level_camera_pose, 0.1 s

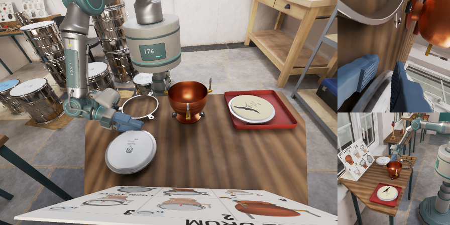R -159 434 425, 92 34 -20, 33 -94 -8, 25. Base. Camera 476, -7 66 75, 99 10 0
R460609356592534480533406492025 B500500500

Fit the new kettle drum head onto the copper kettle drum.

R460608356592534480533406492025
